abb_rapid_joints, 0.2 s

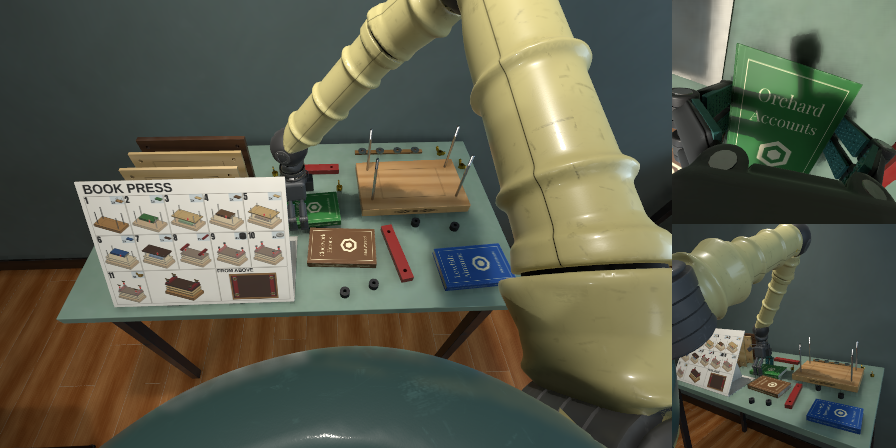R joints 115 12 31 99 -61 -38 -23, 735 -64 15, 0 0 -100, 99 -13 0, 112. Torso joints 681. Head -14 52. Camera 125 -19 722, 60 -15 -79, -25 -97 0
MoveAbsJ [114.9,11.9,30.6,98.9,-61.4,-37.7,-23.4], vmax, fine, tool0;
g_MoveTo 111.9;
Set_torso [680.7];
Set_head [-14.4,51.7];

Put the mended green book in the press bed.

MoveAbsJ [117.7,13.0,31.6,100.1,-59.8,-40.0,-24.5], vmax, fine, tool0;
g_MoveTo 105.9;
Set_torso [679.3];
